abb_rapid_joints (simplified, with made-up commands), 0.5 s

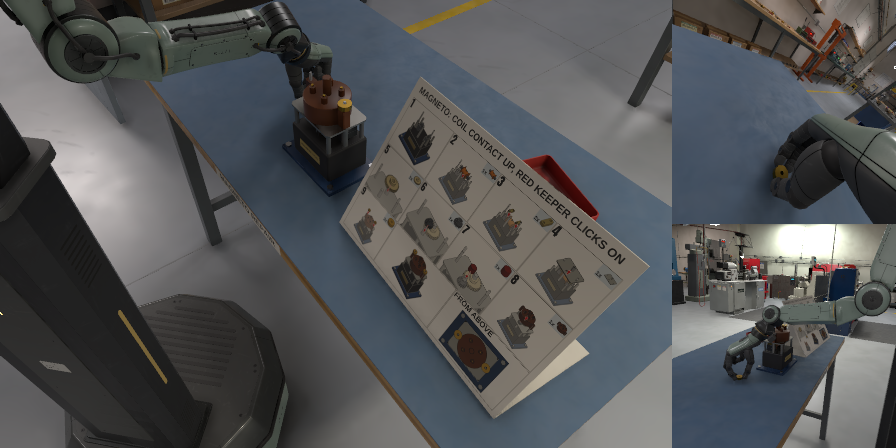R joints 44 6 74 23 -49 -39, 496 -300 20, 0 0 -100, 96 -27 0, 18, tips 20 37 148, 30 73 150, 8 74 150, -14 52 68. Torso joints 830. Base. Camera -461 -545 738, 63 12 -77, 17 -99 -2
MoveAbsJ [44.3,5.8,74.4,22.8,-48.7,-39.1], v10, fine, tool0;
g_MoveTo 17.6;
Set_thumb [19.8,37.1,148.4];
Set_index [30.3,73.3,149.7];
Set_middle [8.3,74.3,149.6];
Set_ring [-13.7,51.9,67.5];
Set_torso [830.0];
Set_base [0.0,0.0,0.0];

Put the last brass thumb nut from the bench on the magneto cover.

MoveAbsJ [44.2,4.9,79.5,21.4,-52.6,-36.9], v50, fine, tool0;
g_MoveTo 2.5;
Set_thumb [19.7,48.1,145.5];
Set_index [29.5,68.3,148.5];
Set_middle [8.1,69.4,147.7];
Set_ring [-13.6,52.2,67.6];
Set_base [0.1,0.0,0.0];
